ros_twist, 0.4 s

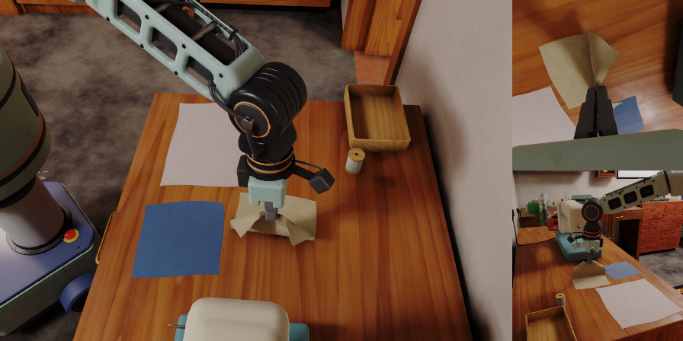R 335 -705 53, -4 -11 -99, -76 -64 11, 2. Camera 95 -955 633, 39 47 -79, 76 -65 -1

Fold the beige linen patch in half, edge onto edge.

twist: {linear: {x: 0.073, y: 0.061, z: -0.029}, angular: {x: -0.47, y: 0.55, z: 0.00}}
gripper: {position: 0.003}
